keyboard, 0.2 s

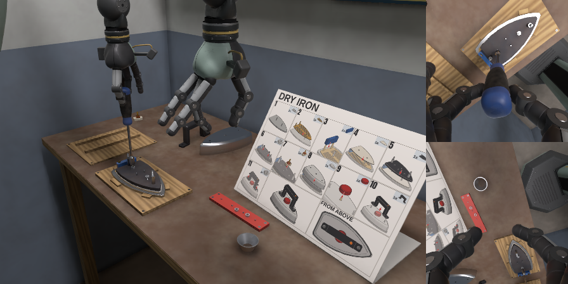R 12 247 610, 0 100 0, -90 0 -44, 36, tips 0 -28 145, 23 102 130, 0 26 146, -23 102 129. L -239 300 915, 0 100 0, -7 0 -100, 23, tips 0 21 144, 23 -79 145, 0 -20 146, -23 -78 145. Base. Camera 550, 0 43 90, 100 1 0

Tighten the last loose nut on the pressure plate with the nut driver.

L> r15 s7 x15
